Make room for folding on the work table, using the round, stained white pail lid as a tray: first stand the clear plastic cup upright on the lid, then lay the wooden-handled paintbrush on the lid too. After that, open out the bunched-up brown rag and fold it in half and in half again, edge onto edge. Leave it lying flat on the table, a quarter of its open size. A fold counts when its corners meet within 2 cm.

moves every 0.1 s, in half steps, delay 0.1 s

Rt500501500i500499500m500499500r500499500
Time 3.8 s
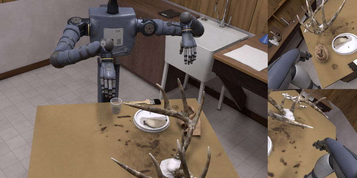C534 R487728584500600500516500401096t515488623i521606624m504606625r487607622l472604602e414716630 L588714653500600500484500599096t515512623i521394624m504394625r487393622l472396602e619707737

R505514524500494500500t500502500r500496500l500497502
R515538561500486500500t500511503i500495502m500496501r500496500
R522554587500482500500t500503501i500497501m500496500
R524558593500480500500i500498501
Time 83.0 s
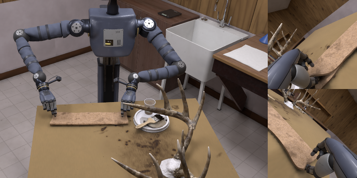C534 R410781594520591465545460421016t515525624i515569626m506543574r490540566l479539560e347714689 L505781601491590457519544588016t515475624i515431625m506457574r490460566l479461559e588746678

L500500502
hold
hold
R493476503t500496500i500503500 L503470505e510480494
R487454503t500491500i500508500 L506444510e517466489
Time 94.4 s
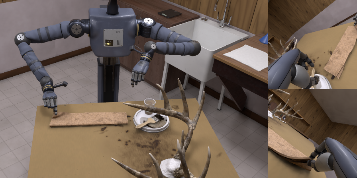C534 R412778593524572434524430433000t515539625i517553626m506544570r490540561l479540555e348719690 L519740617489597477541526587016t515475624i515431625m506457574r490460566l479461559e606714684

R495480513505500503500m500500497r500500497l500500498
R496488509506500501500m500500497l500500498
R500494502m500500497r500501497l500500498
Rm500500497l500501498
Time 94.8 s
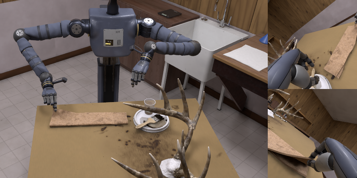C534 R411774595522574437525433430000t515539625i517553626m506544566r490540558l479540553e346714691 L519740617489597477541526587016t515475624i515431625m506457574r490460566l479461559e606714684

R500500500m500501498
Rr499501499
R503490486505500503500m500501499r499502499l500501499
R507474467515500507500
R511468457519500506500
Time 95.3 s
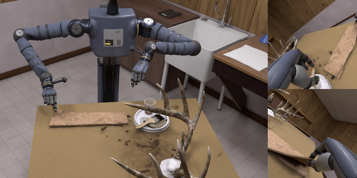C534 R411774594522576438525435429000t515539625i517553626m506545563r490542556l478541551e347714691 L518740617489597477541526587016t515475624i515431625m506457574r490460566l479461559e606714684

R515472460519500506500
R515478458519500506500
R515484450517500506500
R516490444515500505500
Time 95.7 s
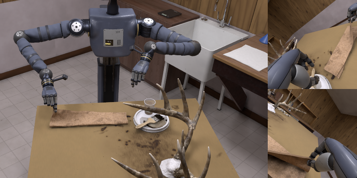C534 R414768586518584448528445421000t515539625i517553626m506545563r490543556l478542551e348715686 L519740617489597477541526587016t515475624i515431625m506457574r490460566l479461559e606714684

R516494444515500505500
R514496456513500505500
R507498479
hold
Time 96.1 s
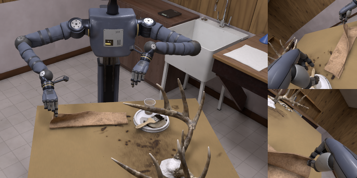C534 R417766574515590460530457415000t515539625i517553626m506545563r490543556l478542551e353718675 L519740617489597477541526587016t515475624i515431625m506457574r490460566l479461559e606714684

hold
R500498502
hold
hold
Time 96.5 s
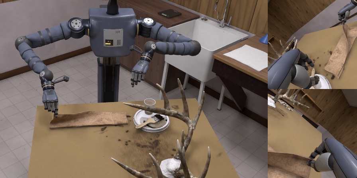C534 R417766573514591460530458415000t515539625i517553626m506545563r490543556l478542551e353719675 L518740617489597477541526587016t515475624i515431625m506457574r490460566l479461559e606714684

R493514521500496500500
R487528542500490500500
R485532548500490500500
R486532544500490500500
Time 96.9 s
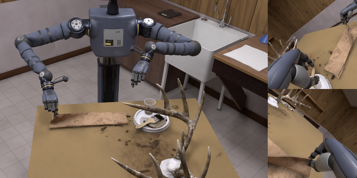C534 R417769576515591460532458415000t515539625i517553626m506545563r490543556l478542551e351718678 L519740617489597477541525587016t515475624i515431625m506457574r490460566l479461559e606714684

R487534540500490500500
R486534538502492500500
R487532538502492500500
R488528534500492500500
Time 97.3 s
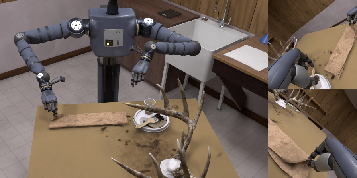C534 R413777587518591462539458418000t515539625i517553626m506545563r490543556l478542551e349716684 L519740617489597477541526587016t515475624i515431625m506457574r490460566l479461559e606714684

R491518521
hold
R500502500
hold
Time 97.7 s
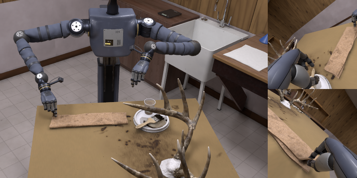C534 R411780591519591462542458419000t515539625i517553626m506545563r490543556l478542551e348715687 L518740617489597477541526587016t515475624i515431625m506457574r490460566l479461559e606714684

R502500500
hold
Rt502522492i503480492
Rt501514495i502488495m500499502r500499502l500499501
Rt500499498i499504499m500499506r500498506l501499503
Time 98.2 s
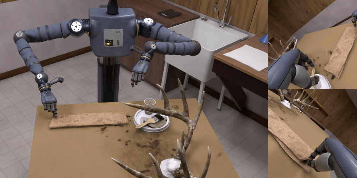C534 R412781591519591462542458419000t515538625i517552626m506545563r490543556l478542551e348715687 L518740617489597477541526587016t515475624i515431625m506457574r490460566l479461559e606714684

Rt500488499i498515500m500497509l501498507
Rt500486499i498517499m500499508l500499505
Rt500487500m500499504r500500502l500499503
Rt499494500i499505500m500500502r500500502l500500502
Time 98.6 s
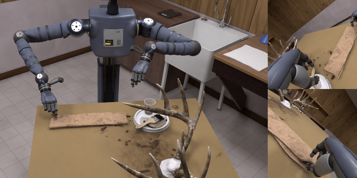C534 R412781591519591462542458419012t515528624i515567625m506542572r490541562l478540557e348715687 L519740617489597477541526587016t515475624i515431625m506457574r490460566l479461559e606714684

Rt500499500i500499500m500501502
Ri500498500r500500502
Rr500500502l501500501
Rr500500502
Rl500500501
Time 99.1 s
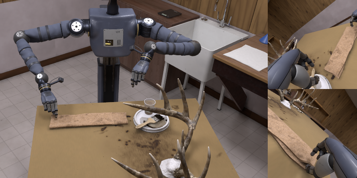C534 R412781591519591462542458419016t515525624i515569625m507543574r490541565l479539559e348715687 L519740617489597477541526587016t515475624i515431625m506457574r490460566l479461559e606714684

hold
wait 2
Re499506506
Re500516508
hold
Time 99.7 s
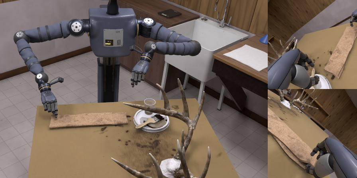C534 R412780591519591462542458419016t515525624i515569625m507543574r490541566l478539559e348716687 L519740617489597477541526587016t515475624i515431625m506457574r490460566l479461559e606714684

Re500516510
Re502522509
Re502522511
Re502520511
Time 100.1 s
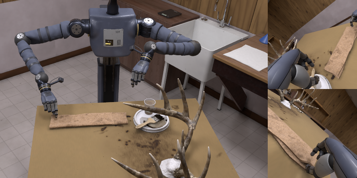C534 R412781591519591463542458419016t515525624i515569625m507543574r490541566l478539559e348719689 L519740617489597477541526587016t515475624i515431625m506457574r490460566l479461559e606714684

Re501522513
Re503528513
Re505530513
Re507534516
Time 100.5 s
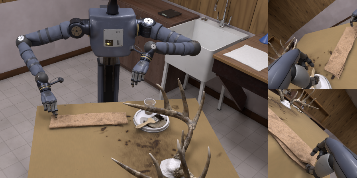C534 R412781591519591463542458419016t515525624i515569625m507543574r490541566l478539559e348724692 L519740617489597477541526587016t515475624i515431625m506457574r490460566l479461559e606714684

Re509540516
Re512546519
Re516552520
R500498500500498500500t500496500i500504500e518550518
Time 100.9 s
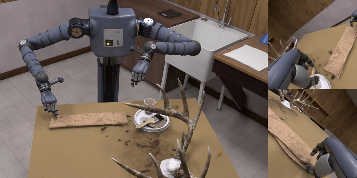C534 R412780591519591463542458419016t515525624i515569625m507543574r490541566l478539559e350733695 L519740617489597477541526587016t515475624i515431625m506457574r490460566l479461559e606714684

R495482503503486503500t500491500i500508500e493482494
R489462504509474506500t500492500e476422470
R486456499512470509500e483432467
R491464494512468511500
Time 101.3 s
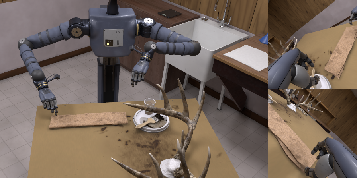C534 R410775592521593469553463424027t515518624i515576625m507543574r490541566l478539559e350730694 L519740617489597477541526587016t515475624i515431625m506457574r490460566l479461559e606714684

R498474489510466510500
R504480482510464510500
R509488477510464512500
R512492474510466512500
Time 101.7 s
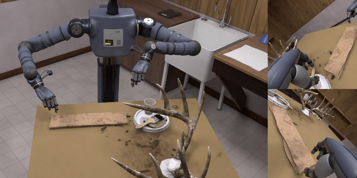C534 R410770589519596482574473438028t515517624i515577625m507543574r490541566l478539559e352732687 L518740617489597477541526587016t515475624i515431625m506457574r490460566l479461559e606714684

R510494474510468512500
R509496475509468514500
R508500481507466514500
R507504487507466514500
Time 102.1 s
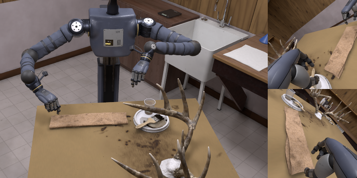C534 R412769585514599492588484454028t515517624i515577625m507543574r490541566l478539559e361737672 L519740617489597477541526587016t515475624i515431625m506457574r490460566l479461559e606714684

R506512493505466513500
R503516497503466513500
R502518498504466511500
R502518498502466511500
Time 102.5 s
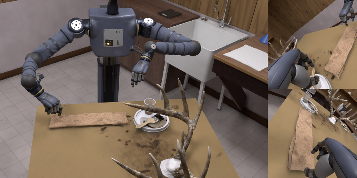C534 R412772583505600499598495482028t515517624i515577625m507543574r490541566l478539559e369737661 L519740617489597477541526587016t515475624i515431625m506457574r490460566l479461559e606714684

R502512500500476508500
R500504500
hold
hold
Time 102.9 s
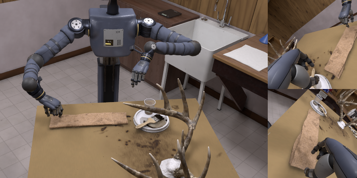C534 R413774583500600500600500496028t515517624i515577625m507543574r490541566l478539559e373737656 L519740617489597477541526587016t515475624i515431625m506457574r490460566l479461559e606714684

R539484507500498500500 L542492515496508501500
R579472513500494500500 L586486529493516505500
R600470518500494502500 L608484538492518507500
R604478519500496502500 L608484540493518505500
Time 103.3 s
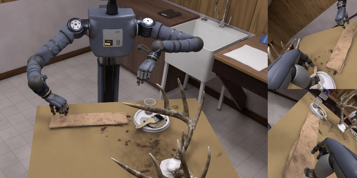C534 R420772584500600500600500498028t515517624i515577625m507543574r490541566l478539559e375737655 L527739619487596475546528584016t515475624i515431625m506457574r490460566l479461559e612712695

R602490518500496502500 L599488536493520505500
R597498515e536508477 L591494532492522507500
R589500514502498500500 L586500529492524508500
R585500515500498500500 L583504531492526508500
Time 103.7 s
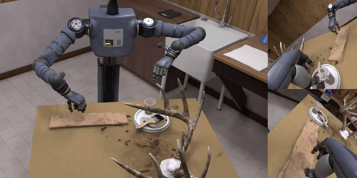C534 R445769588498600500600502501028t515517624i515577625m507543574r490541566l478539559e382740650 L551736628478593472558536573016t515475624i515431625m506457574r490460566l479461559e620707723

R587500515500498502500 L583508531492528508500
R593500516500496502500 L585508531490530510500
R595500515500496502500 L570506526490526510500
R599500516 L534502514495514505500
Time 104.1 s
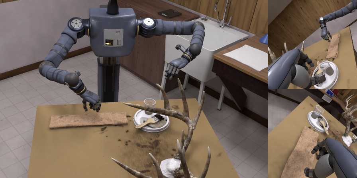C534 R465769591497600500600503503028t515517624i515577625m507543574r490541566l478539559e392742645 L569737635465589471568545557016t515475624i515431625m506457574r490460566l479461559e620704737

R601500516500498502500
R599500518500496502500 L498500500
R595506517
R589514515
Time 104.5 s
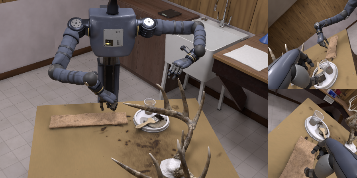C534 R487769595495600500600505506028t515517624i515577625m507543574r490541566l478539559e407742640 L571738636463588471570547554016t515475624i515431625m506457574r490460566l479461559e619703738

R579522513
R571532514
R553530510500498500500
R523516505
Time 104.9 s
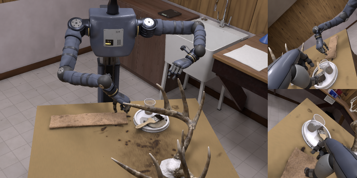C534 R504775598495600500600505506028t515517624i515577625m507543574r490541566l478539559e420744638 L572738636463588471570547554016t515475624i515431625m506457574r490460566l479461559e619703738

R504502501
hold
hold
hold
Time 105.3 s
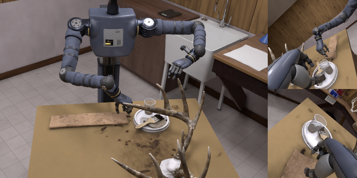C534 R505776598495600500600505506028t515517624i515577625m507543574r490541566l478539559e423745639 L571738636463588471570547554016t515475624i515431625m506457574r490460566l479461559e619703738

R500524500
R498544500
R498542500
R498528500
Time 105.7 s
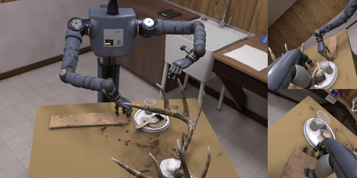C534 R505782598495600500600505506028t515517624i515577625m507543574r490541566l478539559e422746640 L571738636463588471570547554016t515475624i515431625m506457574r490460566l479461559e619703738

R500516502
hold
hold
Rt500504500i500496500
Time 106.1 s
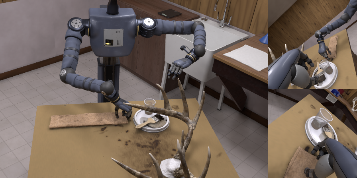C534 R505784598495600500600505506028t515517624i515577625m507543574r490541566l478539559e422748641 L571738636463588471570547554016t515475624i515431625m506457574r490460566l479461559e619703738

Rt501505500i500495500
hold
R500502500t500505500i500495500
Ri500495500
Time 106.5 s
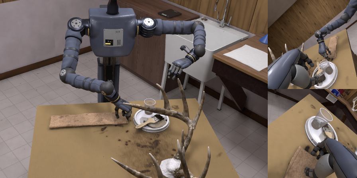C534 R505784598495600500600506506024t515519624i515572625m507543574r490541566l478539559e422748641 L571738636463588471570547554016t515475624i515431625m506457574r490460566l479461559e619703738

Rt500504500i500495500
Rt500505500i500495500
Ri500495500
Rt500505500i500495500
